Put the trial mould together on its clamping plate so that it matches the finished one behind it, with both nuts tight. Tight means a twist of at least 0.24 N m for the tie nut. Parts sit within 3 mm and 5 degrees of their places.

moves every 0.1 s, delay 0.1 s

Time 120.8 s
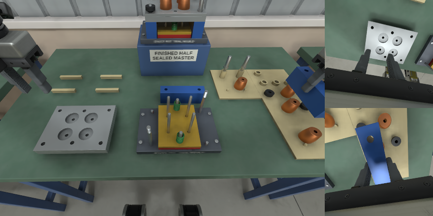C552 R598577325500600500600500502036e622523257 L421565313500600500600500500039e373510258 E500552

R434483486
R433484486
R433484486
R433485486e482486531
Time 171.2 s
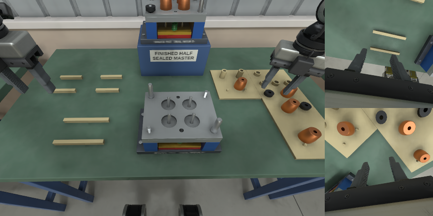C552 R587582330499600500588501452048e619523265 L421566313500600500600500500056e374509258 E500552

R566515504500510499500
R564515504500509499500e504503490
R558518503500508500500
R547519503500507499500
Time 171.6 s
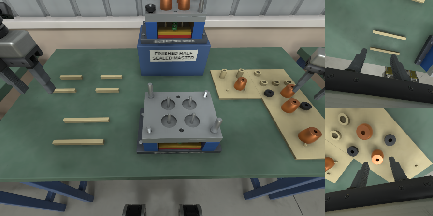C552 R615589331499600500580501440048e621525260 L421565313500600500600500500056e374509258 E500552

R527520502500504499500
R508517502
R499510501
hold
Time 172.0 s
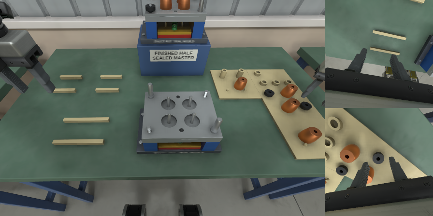C552 R622596331500600500578500437048e621527261 L421565313500600500600500500056e374509258 E500552

R499500501
hold
R500501501500502500500
R499507500500510500500
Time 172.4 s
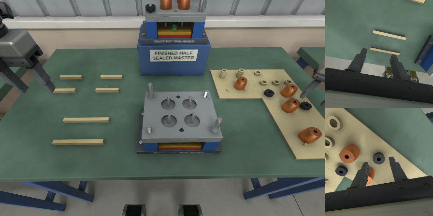C552 R622597332500600500577500437048e621527261 L421565313500600500600500500056e374509258 E500552

R499514500500516500500
R499517500500512500500
R500515500500505500500
R500510499
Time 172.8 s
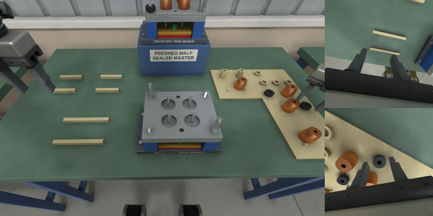C552 R621603332500600500566500425048e620529262 L421565313500600500600500500056e374509258 E500552

R500504500501500500460
R500501500500500500460
R500500500500500500460
R500500500500500500490
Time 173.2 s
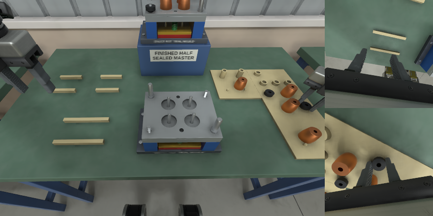C552 R621604332500600500566500425031e620529262 L421565313500600500600500500056e374509258 E500552

R500498500500500500490
R500487500500500500490
R497474499
R486462496500499500500
R472455492500498500500
